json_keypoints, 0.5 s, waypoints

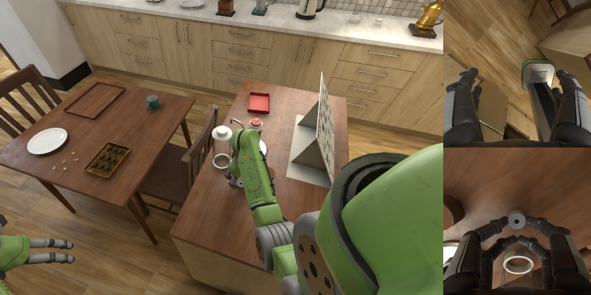R 482 -316 34, 7 0 -100, -5 100 0, 24, tips 19 -20 146, 18 20 147, -18 7 143, -18 -8 142. L 416 307 201, 0 0 -100, 0 -100 0, 126, tips 18 74 147, 18 -74 147, -18 -74 147, -18 74 147. Base. Head -28 50. Camera 101 -37 796, 57 -30 -77, -47 -88 0
{"right": {"points": [473.9, -315.5, 153.9, 483.1, -337.8, 34.2, 480.9, -293.4, 34.0], "thumb": [18.6, -20.3, 146.4], "index": [18.4, 20.2, 146.6], "middle": [-18.4, 7.3, 142.5], "ring": [-18.4, -7.9, 142.5]}, "left": {"points": [416.4, 307.0, 321.4, 416.2, 234.1, 201.3, 416.3, 380.2, 201.4], "thumb": [18.4, 74.0, 146.6], "index": [18.4, -74.1, 146.5], "middle": [-18.4, -74.1, 146.5], "ring": [-18.4, 74.1, 146.5]}, "base": [0.0, 0.0, 0.000], "head": [-0.489, 0.871]}

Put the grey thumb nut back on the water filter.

{"right": {"points": [475.5, -344.8, 232.1, 491.5, -352.2, 112.4, 473.0, -327.9, 112.3], "thumb": [18.6, -10.8, 143.5], "index": [18.4, 6.2, 142.4], "middle": [-18.4, 6.9, 142.0], "ring": [-18.4, -7.6, 142.0]}, "left": {"points": [416.1, 307.1, 321.4, 416.0, 234.1, 201.3, 416.0, 380.2, 201.4]}, "base": [0.1, 0.0, 0.000], "head": [-0.487, 0.871]}
